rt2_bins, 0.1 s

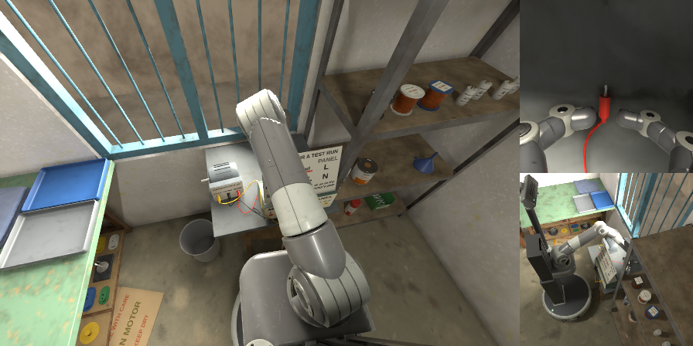R 680 -38 6, -3 -3 -100, -54 -84 4, 23, tips 0 -24 158, 30 124 157, 0 22 160, -30 125 157. Base. Camera 12 147 871, 58 -8 -81, -13 -99 0

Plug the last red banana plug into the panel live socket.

0 128 128 126 128 128 128 216 128 128 128 128 128 128 128 128 128 128 128 128 128 128 128
